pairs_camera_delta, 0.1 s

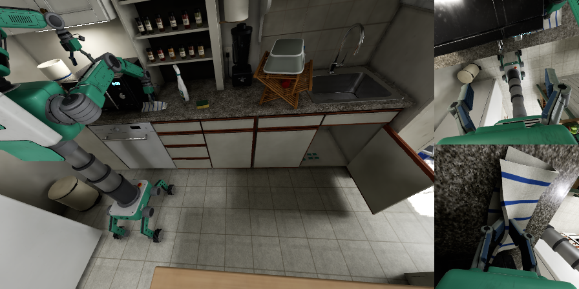R -537 -350 1295, 12 85 51, -2 51 -86, 4. L -819 -500 964, 12 66 74, 99 -2 -14, 116. Base. Camera 1581, -12 -66 -75

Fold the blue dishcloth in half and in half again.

R: position x=+0 y=+1 z=-1 rotation rx=-0.1 ry=+0.0 rz=+0.0 grip=-4 | L: position x=+0 y=+0 z=+0 | base forward=+0 left=+0 turn_left=+0.0
